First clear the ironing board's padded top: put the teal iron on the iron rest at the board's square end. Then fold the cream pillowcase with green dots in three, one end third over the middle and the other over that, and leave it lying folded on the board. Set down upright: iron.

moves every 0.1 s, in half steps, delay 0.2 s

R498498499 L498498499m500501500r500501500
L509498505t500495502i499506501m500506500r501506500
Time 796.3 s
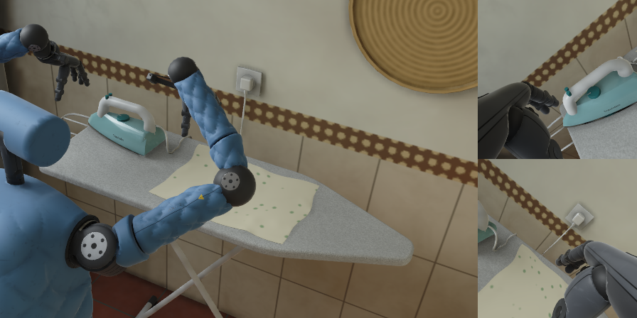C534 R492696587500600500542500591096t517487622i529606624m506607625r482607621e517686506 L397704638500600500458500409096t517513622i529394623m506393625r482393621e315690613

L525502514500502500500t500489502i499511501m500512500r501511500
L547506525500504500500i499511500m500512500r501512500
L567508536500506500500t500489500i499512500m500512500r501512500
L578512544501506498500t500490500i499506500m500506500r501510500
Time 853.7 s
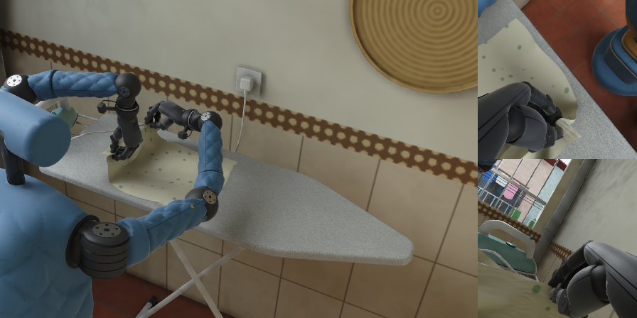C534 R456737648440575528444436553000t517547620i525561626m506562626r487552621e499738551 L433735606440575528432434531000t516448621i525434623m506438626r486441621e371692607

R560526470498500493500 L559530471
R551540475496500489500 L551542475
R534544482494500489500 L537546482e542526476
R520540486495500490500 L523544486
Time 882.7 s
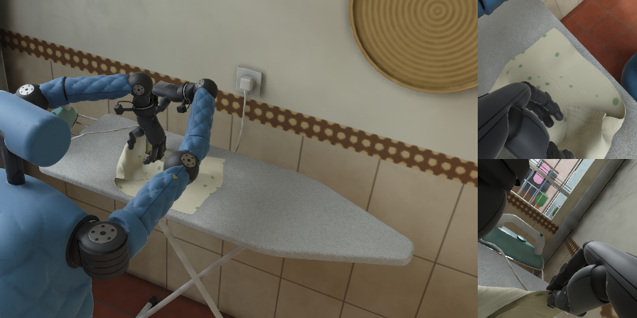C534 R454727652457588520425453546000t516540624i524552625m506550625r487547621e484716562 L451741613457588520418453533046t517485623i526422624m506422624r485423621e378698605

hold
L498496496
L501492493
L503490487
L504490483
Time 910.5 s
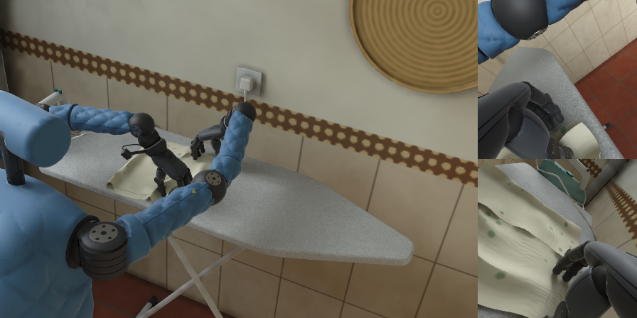C534 R501754630500600501414499551064t517507624i527586625m506587624r484586621e503721549 L477754581500600500408500539034t517479624i526428624m506428624r485428621e381714607

hold
Lt500499500m500501500r500502499
L496502499t500498500m500501500r500505499
L493502502500500497500t501483497i499508499m500504499
R497502497500500497500 L493502502t503466488i499519495m500509497r500503500
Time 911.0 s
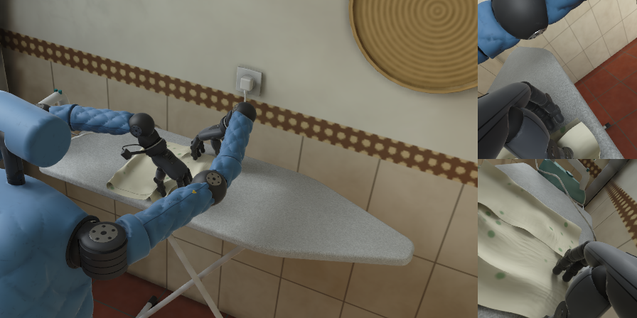C534 R501754630499600501414499551063t517507624i527586625m506587624r484586621e503722549 L477754581500600500408500539034t517479623i526428624m506429624r485429621e381714607

Rt500501500i500499500m500498500r500499500 L494500500t506455479i498526491m500514495r500503500
R500500494498500499500t500504500i500498500m500499500r500495500 L493498499t505467482i498521492m500513496r500504500
Rt500501500i500499500r500499500 L492498501t505476487m500511497r500505500
R501502496t500502500i500499500r500497500 L492498501t505476486i498521491m500512496r500505500
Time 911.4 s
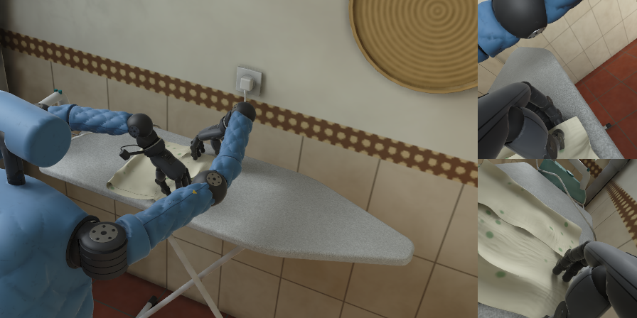C534 R501754630500600501414499551063t517507624i527586625m506587624r484586621e503722549 L477755582501600500408501539000t517454616i525439622m506437622r486434621e380715608

R502502494t501516499i499491500m500495500r500497500 L492500501t506475485i498523490m500513496r500505500
R502500494t500503500i500497500m500496501 Lt506474485i498524490m500514495r500504500
R502500494t500501500i500495500m500495501r500497500 Lt506474484r500503500
R502502494t499497500i500496500m500495500 Lt506473483i498526489m500515494r500503500
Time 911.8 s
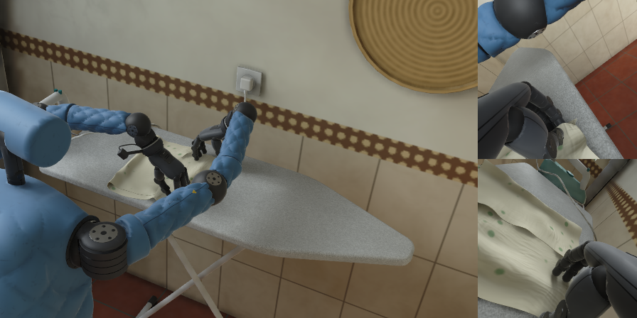C534 R502754630500600501414499551051t517517623i527582625m506585624r484581621e503721549 L476755582502600500408501539000t517453617i525439623m506438624r486440621e379715609

R504502493r500498500 Lt506472482m500516493r500503500
Rm500495500 Li498526488m500516494
Rt501512499i499493499m500497500r500496500 Lt506471482i498526487r500502500
Rt500499500i500499500m500499500r500499500 Li498526488m500516493
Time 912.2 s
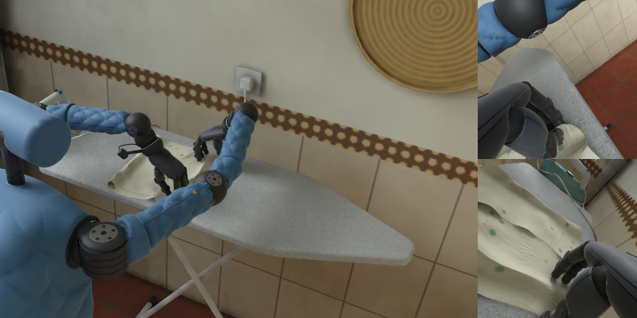C534 R503754629500600501414499551050t517515623i526579625m506582624r485579621e503721549 L476754582502600500408502539000t517453618i525440624m506438624r487444621e379715609

Rt500498500m500497500r500501500 Lm500517493
Ri500503500m500496500 Li498527487r500501500
Rt500501500i500499500m500497500r500498500 Lt506470481r500502500
R500502494m500495500 L498500499
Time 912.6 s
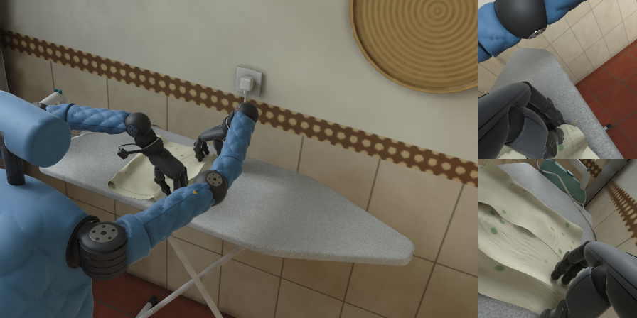C534 R503754629500600501414499551047t517516623i526577625m506582625r485578621e503721549 L476754582502600500408502539000t517453618i525440624m506438625r487445621e379715609

R501502493t500505500i500496500m500495500r500495500 L501500498i498527487m500518493
R504502493m500495500 L505500497m500518492
R504502493t500504500i500495500m500495500r500495500 L507498495t507469480i498528486r500501500
R505502491t500503500m500495500 L508500494m500518492
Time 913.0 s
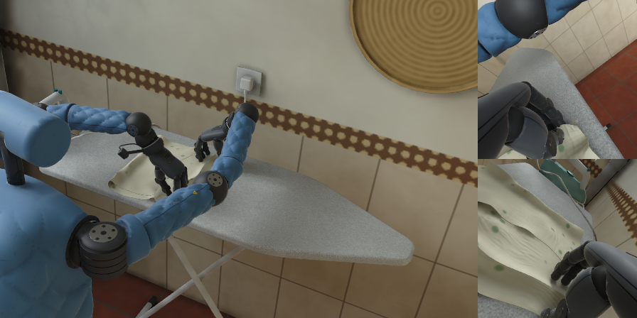C534 R503754629500600501414499551042t517519623i526575625m506579625r485574621e504721548 L476754582501600500408501539000t517453619i525440625m506439625r487446621e379714609

R505502491t500503500i500495500m500492500r500495500 L509500492r500501500
Rt500503500m500495500 L509500492
R502504494t500503500i500495500m500493500r500495500 L508502494t507468479r500501500
Rt500503500i500496500 L507502495
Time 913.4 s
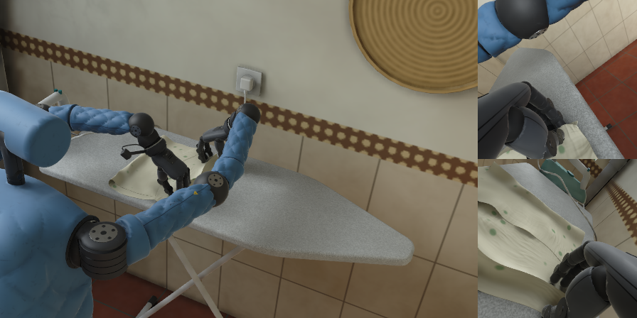C534 R504754628500600501414499551033t517523623i526569625m506574625r485569621e504722548 L478754581501600500408501539000t517453619i525441625m506440625r487447621e381714608

Rt500504500i500495500m500492500r500495500 L507500495
R500502494t500504500i500495500 L508500494
Rt500504500i499494500m500499500r500495500 L507502492
R502504494t500504500i499494500r500495500 L505500494
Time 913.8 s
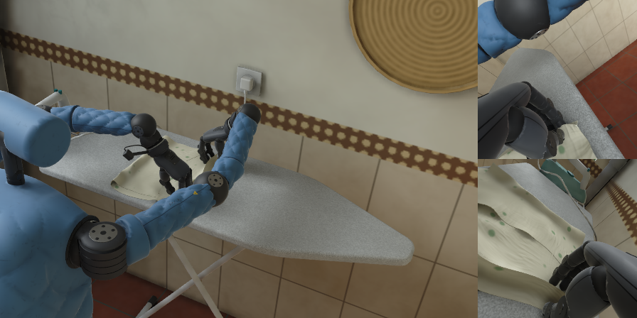C534 R504754628500600501414499551024t517526623i525564625m506569625r486564621e504721548 L480754580501600500408501539000t517453619i525441625m506440625r487448621e383715606

Rt500504500i499494500r500495500 L504500495
Rt500504500i500497499r500495500 L504500495
R500504494t500504500r500495500
Rt500504500r500495500
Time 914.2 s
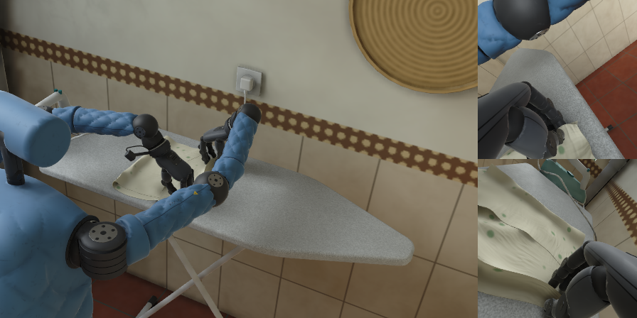C534 R504754628500600501414499551017t517531623i525561626m506569625r486558621e504721548 L481754580501600500408501539000t517453619i525441625m506440625r487448621e384715605

Rt500505500r500495500
Rt500505500r500495500
Rt500506500r500495500
Rt500506499
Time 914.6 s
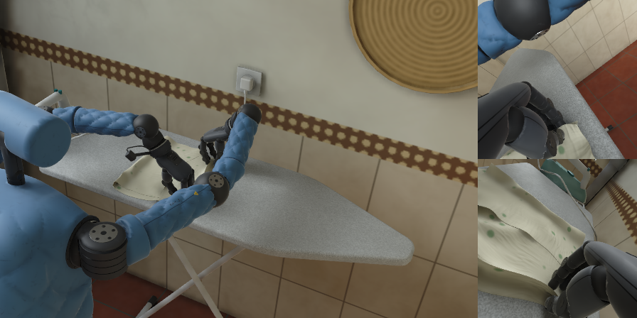C534 R505754627500600501414500551013t517534624i525559625m506570625r487552621e505721548 L481754579501600500408501539000t517453619i525441625m506440626r487448621e384715605

Rt501506498i500498499m500498499r500502500
Rt503524490i499487496m500492498r499508499
Rt506538479i498478491m500487496
Rt508542472i498475487m500487495
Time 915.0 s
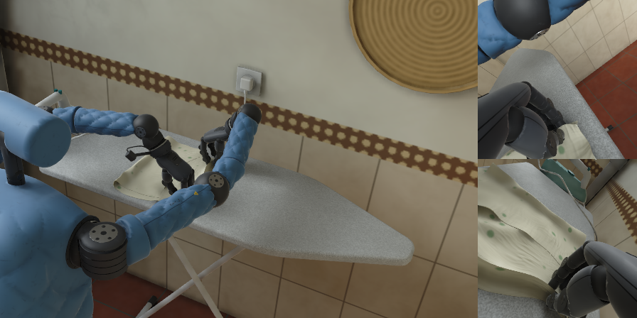C534 R505754627500600500414500551008t517539623i524558624m506569624r487551621e505721548 L481754579501600500408501539000t517453619i525441625m506440626r487448621e384715605

R497500497t508541473i498475487
Rm500489496
Ri498474486r500499500
Rt509540473m500488495
Ri498473486
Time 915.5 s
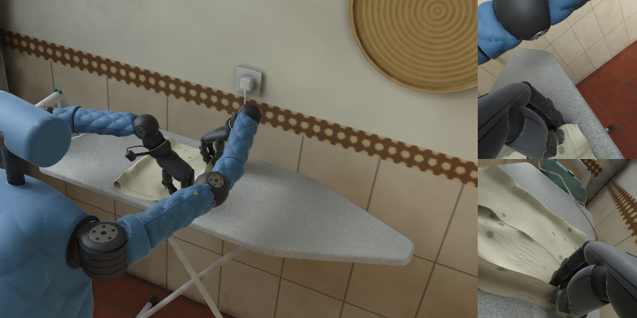C534 R505754627500600500414500551000t515544622i524557624m506564624r487557621e504721548 L481754579501600500408501539000t517453619i525441625m506440626r487448621e384715605

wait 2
Le501478496
Le498456493
L498500496e499448489
Le499452486
Le502456483
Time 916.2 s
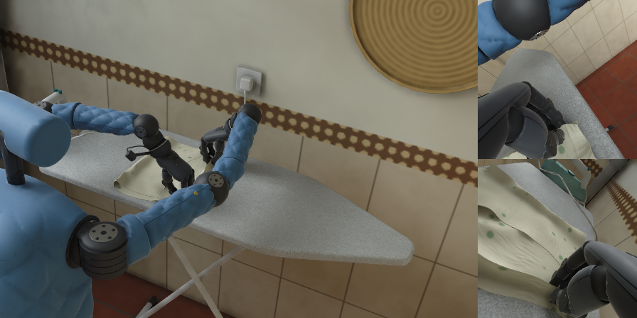C534 R505754627500600500414500551000t515544622i524557624m506564624r487556621e504721548 L481754579501600500408501539000t517453619i525441625m506440626r487448621e384709605

Le504458480
Le510460477
Le511466475
Re493500508 Le508470475
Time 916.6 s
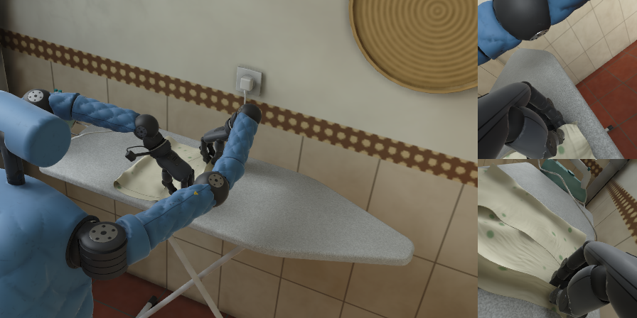C534 R505754627500600500414500551000t515544622i524557624m506564624r487556621e504721548 L481754579501600500408501539000t517453619i525441625m506440626r487448621e383698601

Le512462468
Le511472472
L498500499
hold
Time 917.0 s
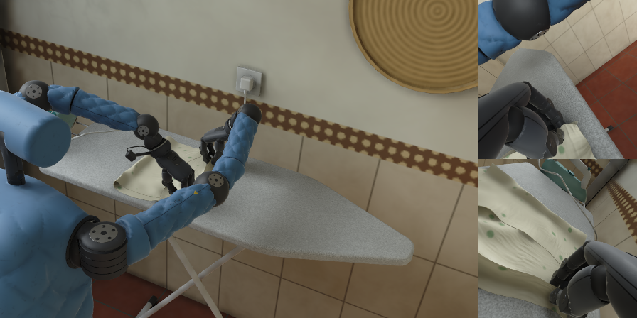C534 R505754627500600500414500551000t515544622i524557624m506564624r487556621e504721548 L481754579501600500408501539000t517453619i525441625m506440626r487448621e384689595

hold
R496490499500500497500 L497488497
R493478499 L496476499500500497500
R491468498501500496500t509540473 L494470500i498528486m500518491
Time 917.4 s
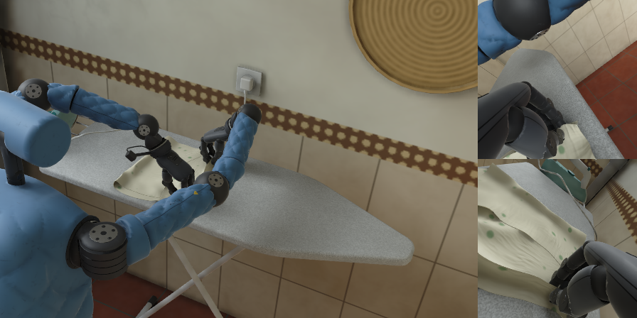C534 R505754627500600500414500551000t515544622i524557624m506564624r487556621e504721548 L481754579501600500408501539000t517453619i525441625m506440626r487448621e385687593

R489466498502500494500 L492470501500500494500e487504515
R489472498501500496500 L490472502e487508518
R489474501500500494500 L489474504500500494500e484506518
R485474503501500493500 L487474502500500494500e483504517
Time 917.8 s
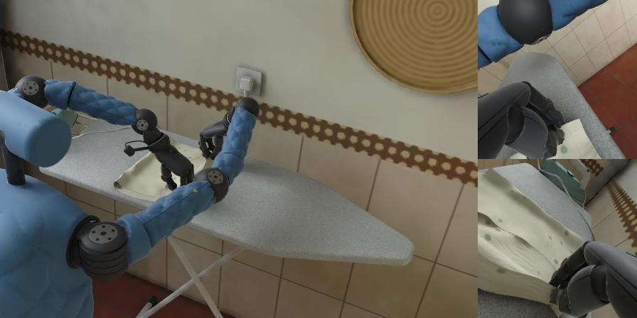C534 R504749628503600501414503551000t515544622i524557624m506564624r487556621e504718548 L481749580503600500408503539000t517453619i525441625m506440626r487448621e382686595

R482476503501502493500 L483474504500502494500e479504519
R479476503499502492500 L480474504498502493500e473504522
R475476505501500490500 L478476507499500492500e471510528
R472480508501500490500 L477478509499500492500e471512528
